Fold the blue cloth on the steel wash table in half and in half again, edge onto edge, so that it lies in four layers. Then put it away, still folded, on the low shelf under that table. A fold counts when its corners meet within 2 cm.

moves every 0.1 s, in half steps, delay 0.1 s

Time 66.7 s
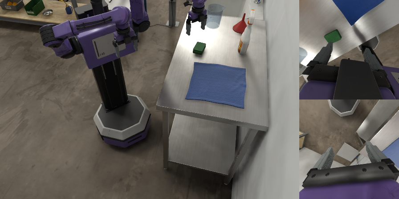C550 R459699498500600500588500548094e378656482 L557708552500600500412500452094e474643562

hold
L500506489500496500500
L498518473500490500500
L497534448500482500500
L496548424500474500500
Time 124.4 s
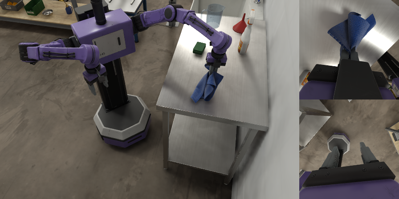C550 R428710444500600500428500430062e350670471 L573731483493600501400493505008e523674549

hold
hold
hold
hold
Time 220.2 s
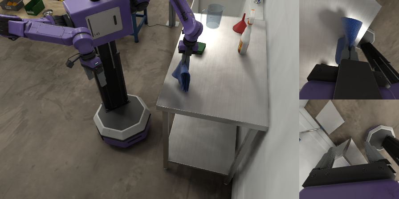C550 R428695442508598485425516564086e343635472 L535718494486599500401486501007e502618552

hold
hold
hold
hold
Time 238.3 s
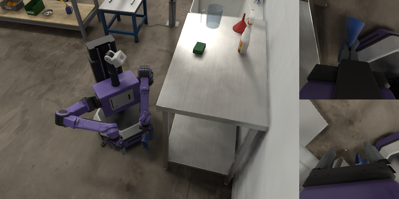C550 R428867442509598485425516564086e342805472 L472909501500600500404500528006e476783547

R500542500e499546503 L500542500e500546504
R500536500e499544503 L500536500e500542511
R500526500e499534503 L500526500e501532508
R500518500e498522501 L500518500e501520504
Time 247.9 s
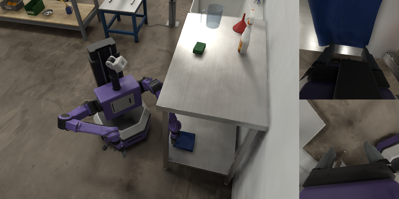C550 R428876442508598485425516564086e342816472 L529928498503600506463507407079e494808536

L500518504
L499516503
L500516500
L500516500
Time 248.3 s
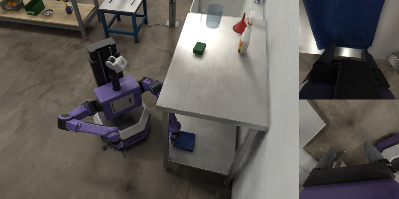C550 R428876442508598485425516564086e342816472 L528931499503600506459507409079e495810535

L500516500
L500514500
L500510500
hold
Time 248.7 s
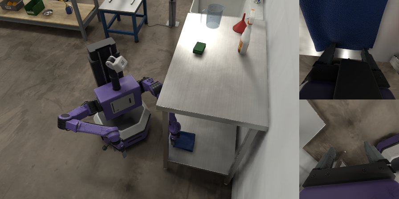C550 R428876442509598485425516564086e342816472 L528935499503600506459507409079e496811534

hold
L501504502500498500505
L500504504501498502508
L500504506501496502500
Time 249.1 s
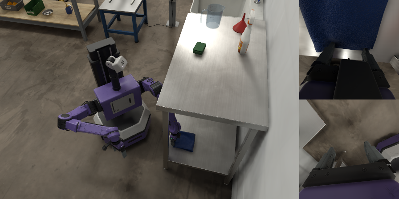C550 R428876442509598485425516564086e342816472 L529935499503600506460506409083e496812534

L500504506501496502503
L500504506500496500500
L500504506500496500504
L500504506
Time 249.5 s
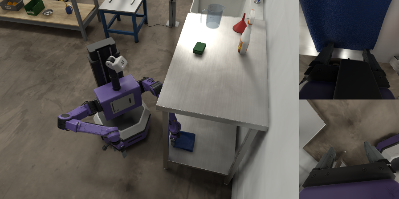C550 R428876442509598485425516564086e342816472 L529935500502600505462506408093e496811534

L500504506500496500500
hold
hold
hold
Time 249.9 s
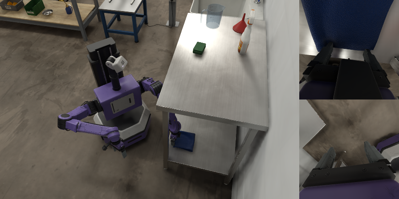C550 R428876442509598485425516564086e342816472 L529935501503600504464505407093e496811535

hold
L499490503
L498476501
L496464491501498502500
L494462479499496503500
L491468467496494501500
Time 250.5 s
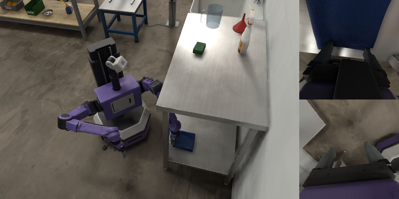C550 R428876442508598485425516564086e342816472 L529932501502600505464505407093e495809536

L491476465496494501500
L492486473
L497494486498498501500
L499500496
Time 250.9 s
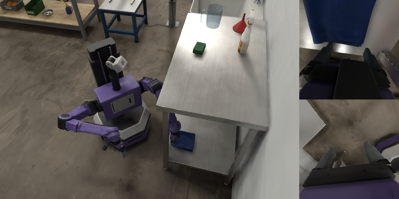C550 R428876442508598485425516564086e342816472 L527926495501600503467503406093e493807536

hold
hold
L502506510502504499492
L505512517504510499485
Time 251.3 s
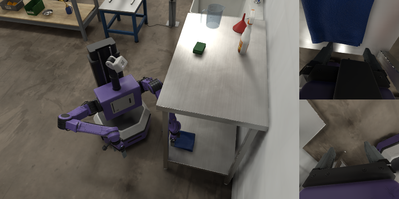C550 R428876442508598485425516564086e342816472 L527926494501600502467503406090e493807536

L507516523506512498500
L508518520504512499500
L507516517504508499500
L504516509502506499500
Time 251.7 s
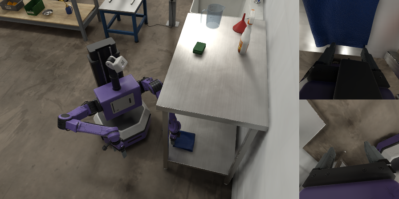C550 R428876442508598485425516564086e342816472 L528929498502600505460506408078e494808536

L501514504
L501516502
L501516502
L500516500
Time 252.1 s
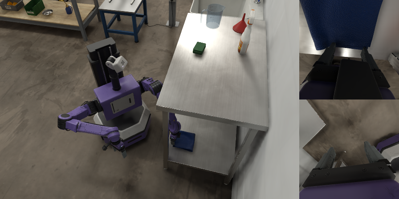C550 R428876442508598485425516564086e342816472 L528932499503600506459506409078e495810535

L500516500500500500497
L500516500
hold
L500506500500500500505
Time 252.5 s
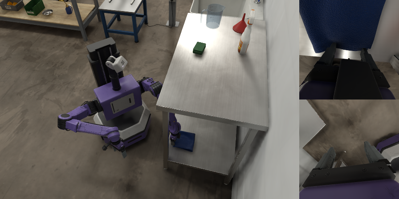C550 R428876442509598485425516564086e342816472 L528935499503600506459506409075e496812534

L499504503500498500500
L500504504500496500507
L500504506
L500504506501496502503
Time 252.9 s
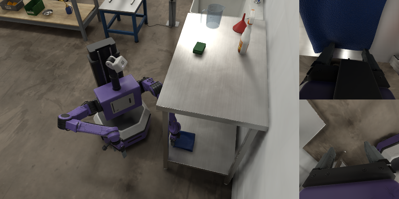C550 R428876442509598485425516564086e342816472 L528935499503600505460506408083e496812534

L500504506501494502500
L500504506501494502504
L498504507500494500500
L498504507500496500504
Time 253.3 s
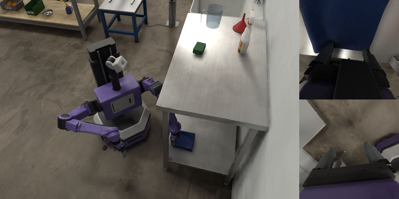C550 R428876442509598485425516564086e342816472 L529935500502600505463505407090e496811534

L498504507502496499500
L500504506503496501500
hold
L500504504
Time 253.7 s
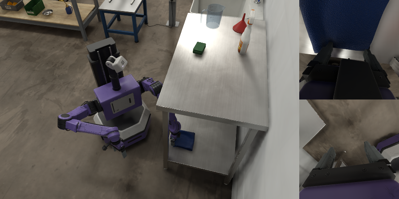C550 R428876442509598485425516564086e342816472 L529935501502600505465506406094e496811534

L499504503500498500500
hold
hold
hold
L499490503
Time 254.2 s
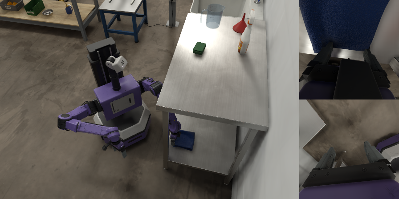C550 R428876442509598485425516564086e342816472 L529935501502600505466505406093e496811534

L498476501
L497466493
L495464483498498501500
L495468472496498501500
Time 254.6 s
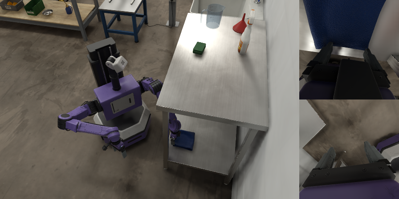C550 R428876442508598485425516564086e342816472 L528931500502600505466505406094e495809536

L494474468494498502500
L495486476
L497494488
hold
